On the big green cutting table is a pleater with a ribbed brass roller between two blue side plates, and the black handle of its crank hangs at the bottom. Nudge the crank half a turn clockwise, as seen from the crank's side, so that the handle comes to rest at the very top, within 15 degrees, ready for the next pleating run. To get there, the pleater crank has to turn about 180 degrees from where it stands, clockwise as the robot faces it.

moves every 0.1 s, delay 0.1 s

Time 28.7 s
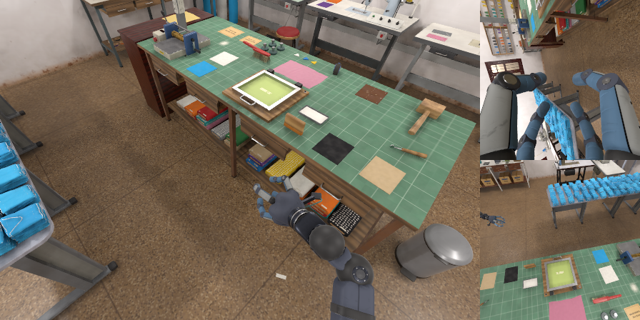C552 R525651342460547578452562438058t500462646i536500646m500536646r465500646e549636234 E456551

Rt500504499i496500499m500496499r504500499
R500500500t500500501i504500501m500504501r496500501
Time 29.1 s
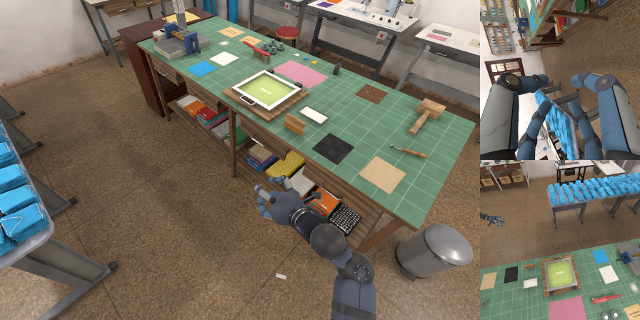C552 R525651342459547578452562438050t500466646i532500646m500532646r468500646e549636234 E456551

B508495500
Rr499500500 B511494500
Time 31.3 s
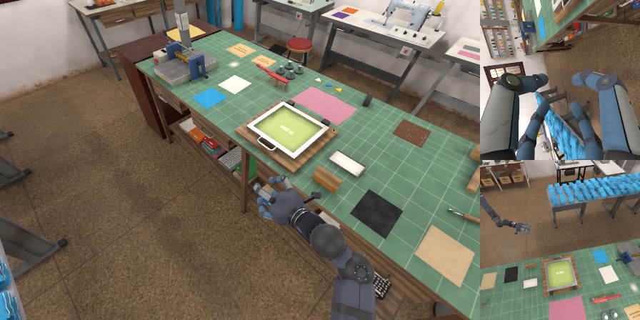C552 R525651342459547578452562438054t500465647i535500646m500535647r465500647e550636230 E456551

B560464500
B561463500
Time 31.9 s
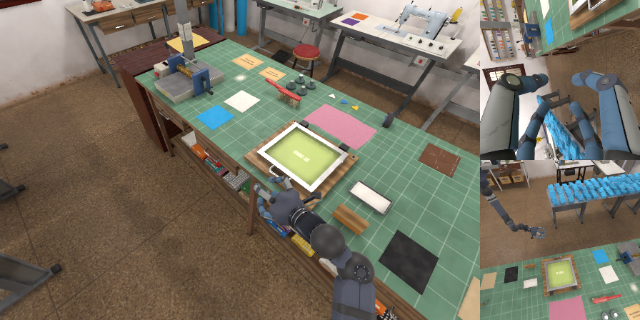C552 R525651342459547578452562438054t500465647i535500646m500535647r465500647e549636234 E456551

B564462500
B564461501
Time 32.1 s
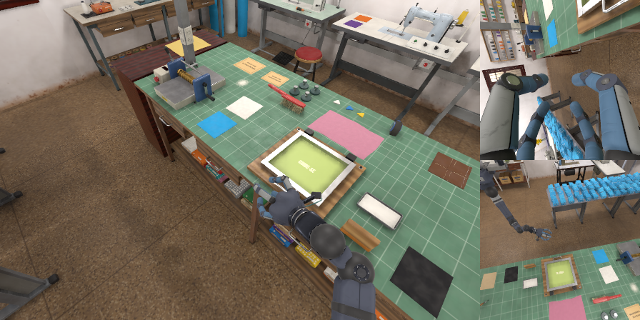C552 R525651342459547578452562438054t500465647i535500646m500535647r465500647e550636230 E456551

B564461501
B564461500
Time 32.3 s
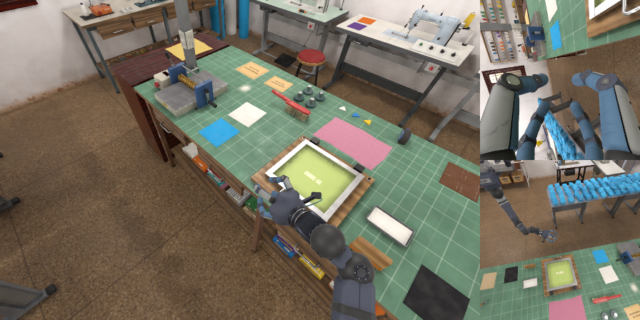C552 R525651342459547578452562438054t500465647i535500646m500535647r465500647e549636234 E456551

B564462500
B564462501
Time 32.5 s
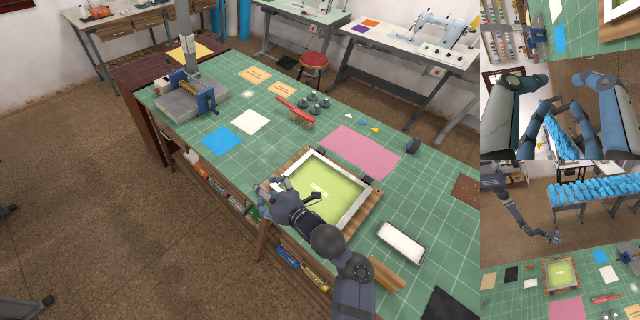C552 R525651342459547578452562438054t500465647i535500646m500535647r465500647e550636230 E456551

B563463501
B562463500
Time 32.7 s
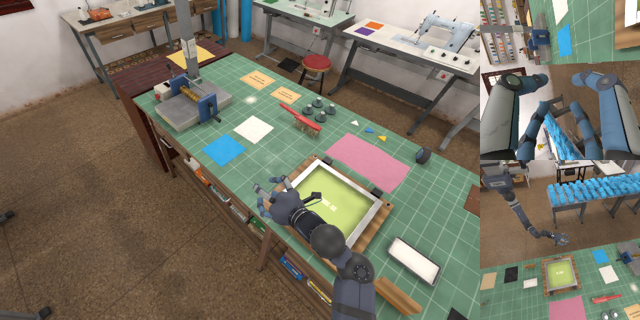C552 R525651342459547578452562438054t500465647i535500646m500535647r465500647e550636230 E456551

B560463500
B559464500
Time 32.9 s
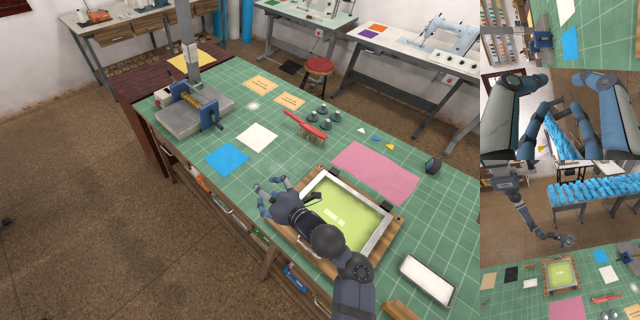C552 R525651342459547578452562438054t500465647i535500646m500535647r465500647e550636230 E456551

B558465501
B557466501
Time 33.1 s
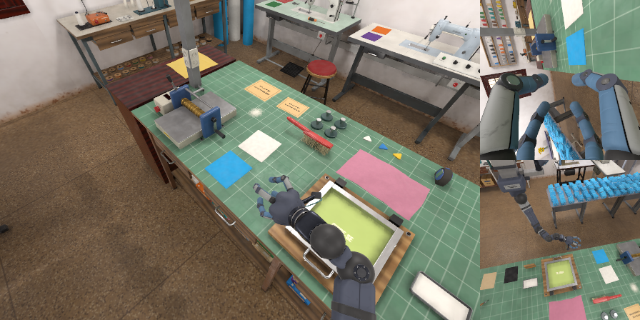C552 R525651342459547578452562438054t500465647i535500646m500535647r465500647e550636230 E456551

B556467500
B554468500
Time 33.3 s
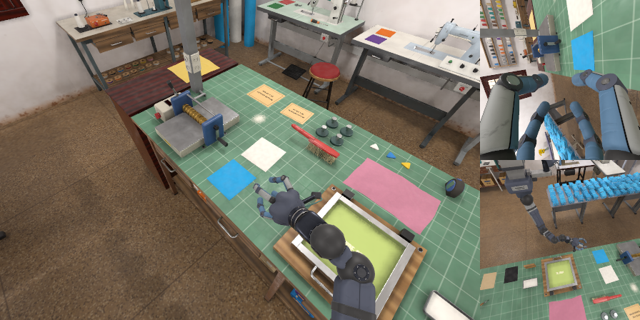C552 R525651342459547578452562438054t500465647i535500646m500535647r465500647e550636230 E456551

B552469500
B550470500
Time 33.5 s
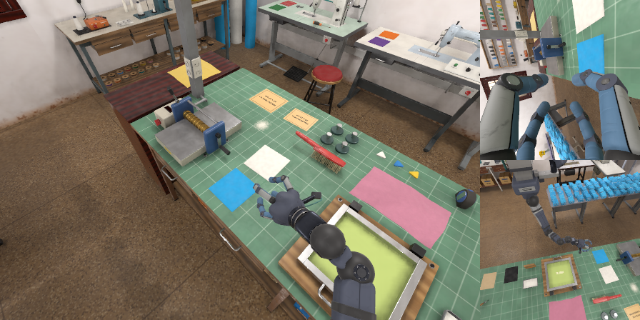C552 R525651342459547578452562438054t500465647i535500646m500535647r465500647e550636231 E456551

B548471500
B545473501
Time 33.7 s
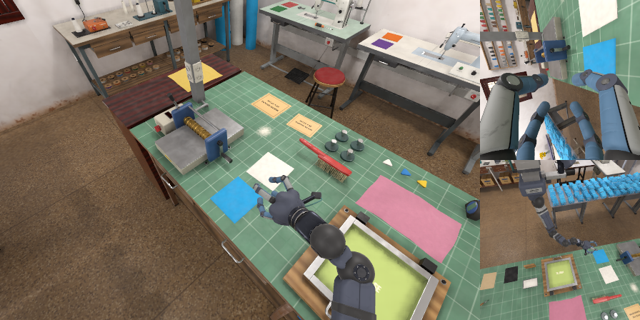C552 R525651342459547578452562438054t500465647i535500646m500535647r465500647e549636234 E456551

B543474501
B541475500
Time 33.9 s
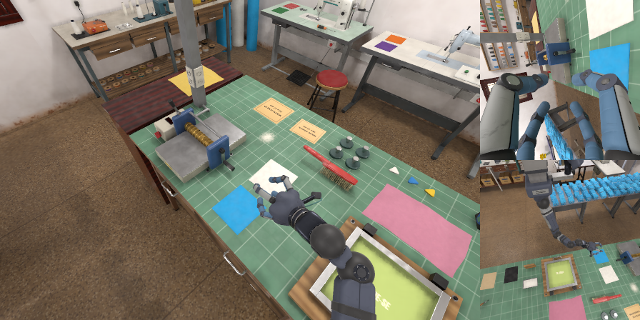C552 R525651342459547578452562438054t500465647i535500646m500535647r465500647e550636231 E456551

B538477500
B536479500
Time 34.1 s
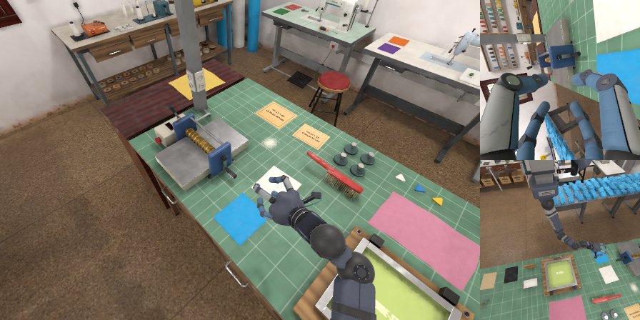C552 R525651342459547578452562438054t500465647i535500646m500535647r465500647e550636231 E456551

B533480500
B530482500
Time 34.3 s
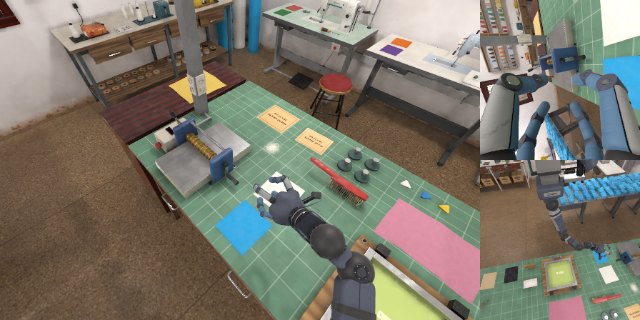C552 R525651342459547578452562438054t500465647i535500646m500535647r465500647e549636234 E456551

B527484501
B524486501
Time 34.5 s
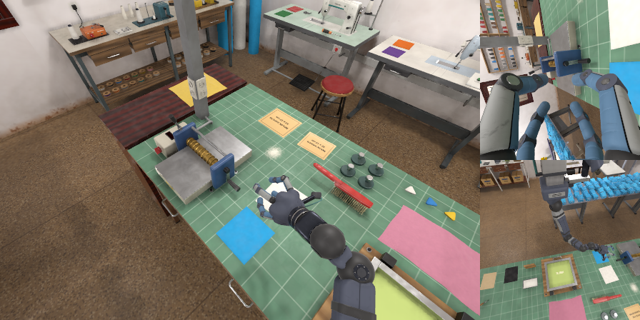C552 R525651342459547578452562438054t500465647i535500646m500535647r465500647e549636232 E456551

B522487500
B519489500
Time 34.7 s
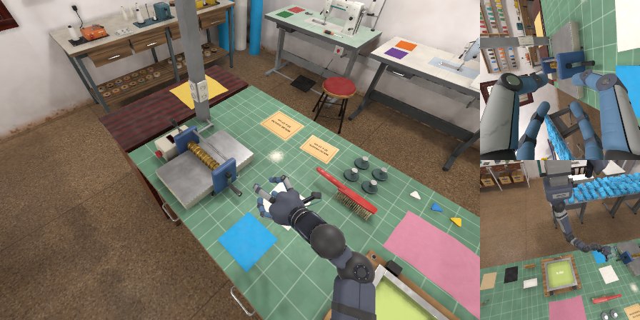C552 R525651342459547578452562438054t500465647i535500646m500535647r465500647e549636232 E456551

B515491500
B512493500
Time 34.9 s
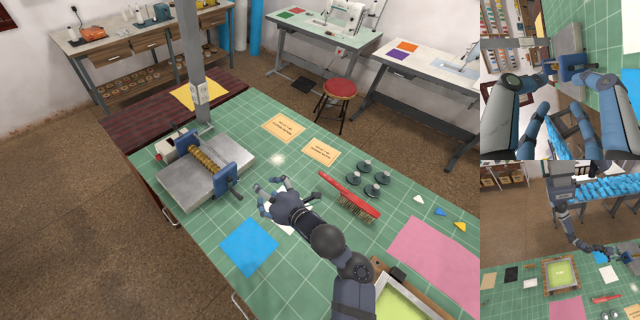C552 R525651342459547578452562438054t500465647i535500646m500535647r465500647e549636234 E456551

B509494500
B506496500
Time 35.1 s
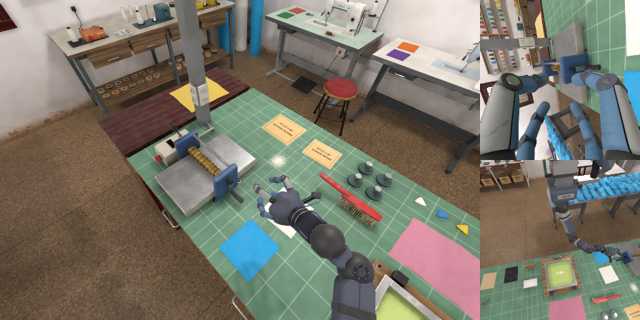C552 R525651342459547578452562438054t500465647i535500646m500535647r465500647e549636233 E456551

hold
hold
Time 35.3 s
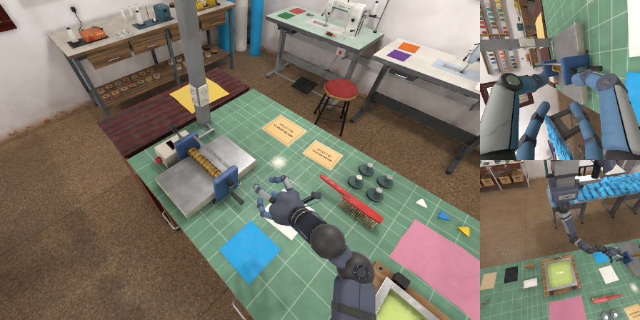C552 R525651342459547578452562438054t500465647i535500646m500535647r465500647e549636234 E456551

hold
hold
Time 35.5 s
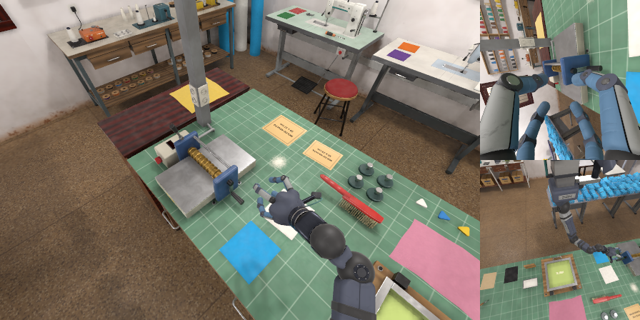C552 R525651342459547578452562438054t500465647i535500646m500535647r465500647e549636234 E456551

hold
R500502500
R500507500e500507500
R500514500e500515500
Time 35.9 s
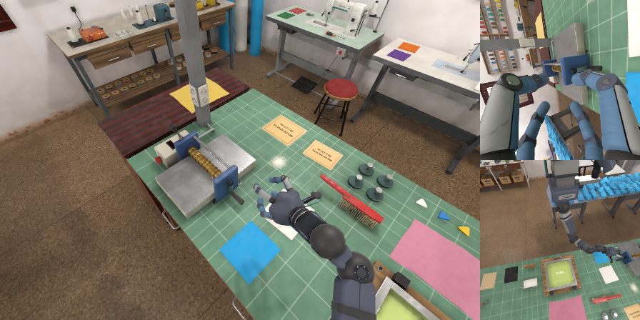C552 R525651342459547578452562438054t500465647i535500646m500535647r465500647e549636234 E456551

R500519500e500520500
R500522500e500521499
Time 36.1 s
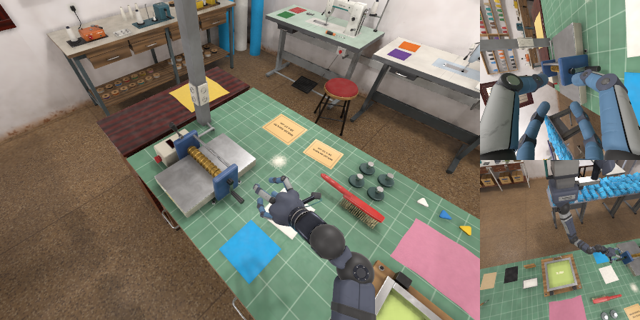C552 R525651342459547578452562438054t500465647i535500646m500535647r465500647e549636234 E456551

R500526500e499521498
R500524500e499520499
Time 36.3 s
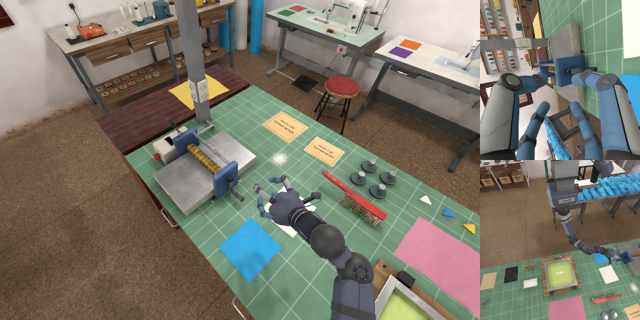C552 R525652342459547578452562438054t500465647i535500646m500535647r465500647e549636234 E456551

R500520500e500520500
R500519500e500520500
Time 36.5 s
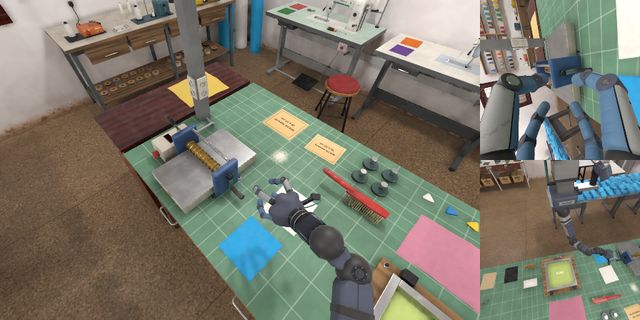C552 R525653342459547578452562438054t500465647i535500646m500535647r465500647e549636233 E456551

R500519500e500520500
R500520500e500520500
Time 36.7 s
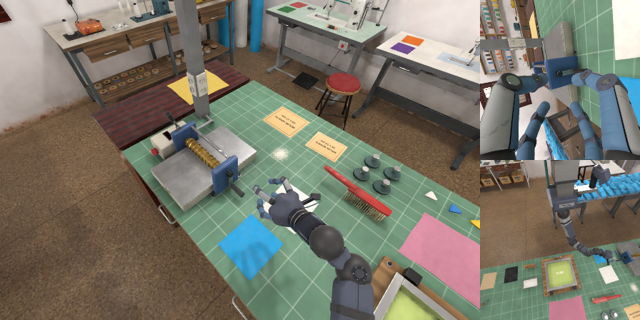C552 R525653342459547578452562438054t500465647i535500646m500535647r465500647e549638233 E456551

R500520500e500520500
R500519500e500520501
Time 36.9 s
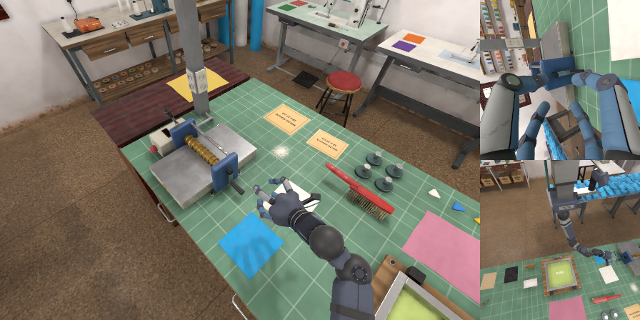C552 R525653342459547578452562438054t500465647i535500646m500535647r465500647e549638233 E456551

R500520500e500520500
R500520500e500520500
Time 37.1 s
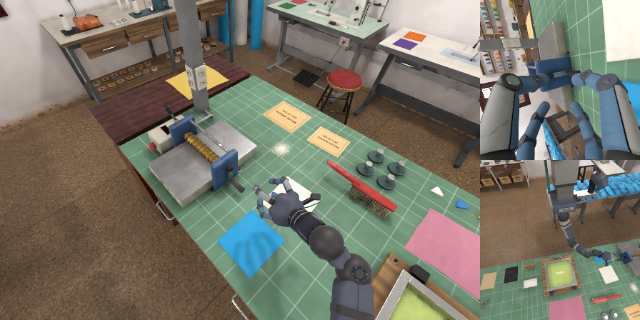C552 R525653342459547578452562438054t500465647i535500646m500535647r465500647e549636233 E456551

R500519500e500520500
R500520500e500520500
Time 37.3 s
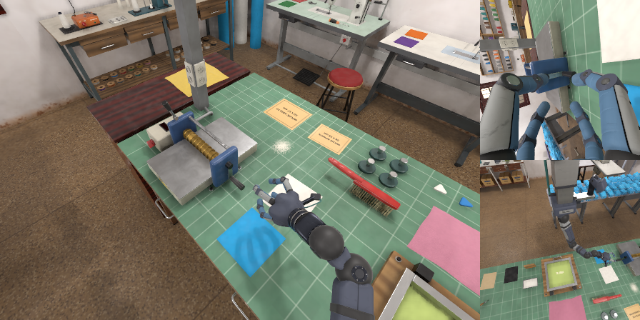C552 R525653342459547578452562438054t500465647i535500646m500535647r465500647e549638233 E456551

R500519500e500520500
R500519500e500520501
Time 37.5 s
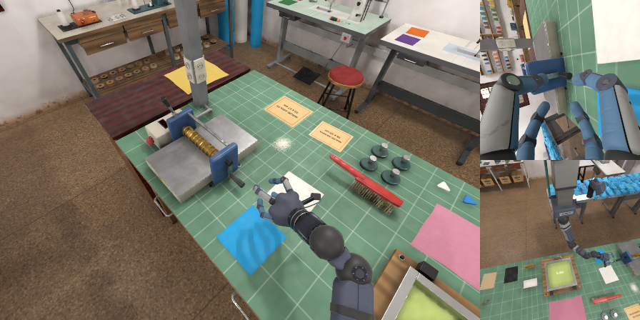C552 R525653342459547578452562438054t500465647i535500646m500535647r465500647e549636233 E456551

R500517500e501520502
R500513500e501517502
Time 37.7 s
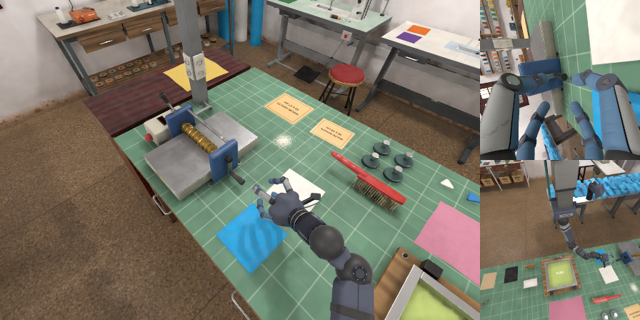C552 R525652342459547578452562438054t500465647i535500646m500535647r465500647e549636233 E456551

R500506500e501509502
hold
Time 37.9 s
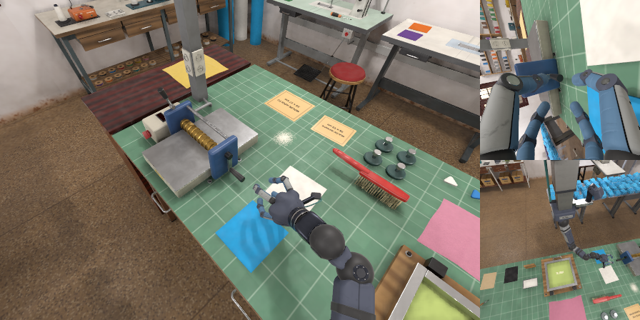C552 R525651342459547578452562438054t500465647i535500646m500535647r465500647e549636234 E456551

hold
hold
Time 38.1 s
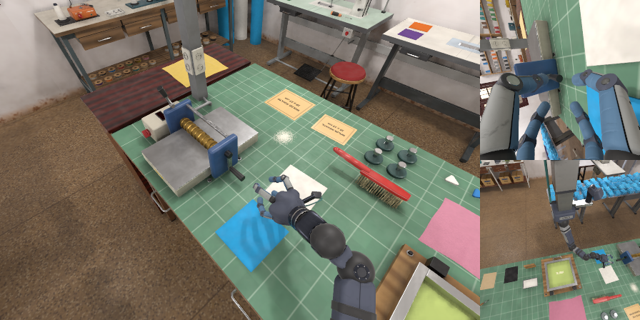C552 R525650342459547578452562438054t500465647i535500646m500535647r465500647e549636234 E456551

R500501500
R500501500
R496507505
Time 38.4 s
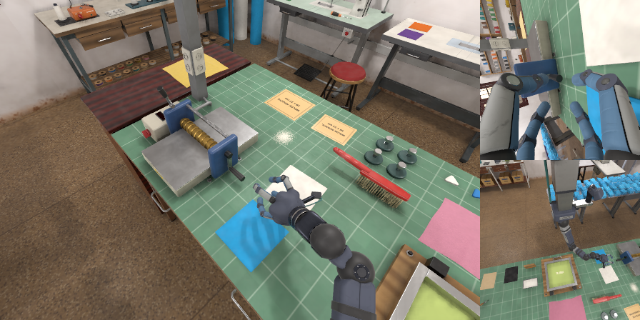C552 R525651342459547578452562438054t500465647i535500646m500535647r465500647e549636234 E456551

R489516512
R483520518
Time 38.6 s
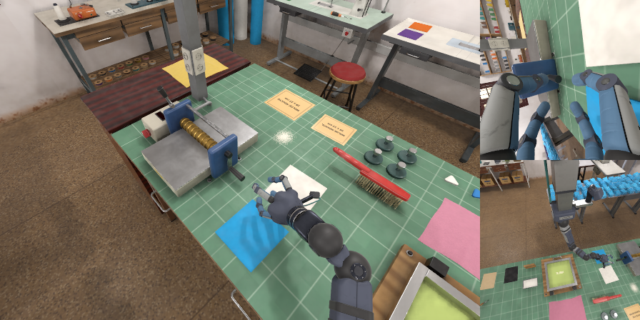C552 R524653344459547578452561438054t500465647i535500646m500535647r465500647e549636234 E456551

R481520519
R480517521
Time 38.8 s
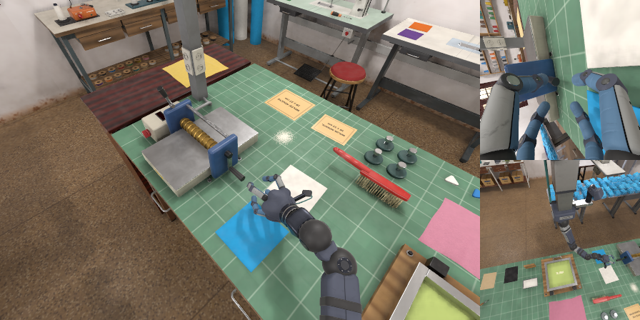C552 R521656347459547578452561437054t500465647i535500646m500535647r465500647e547635236 E456551

R479514522501500499500
R479509522
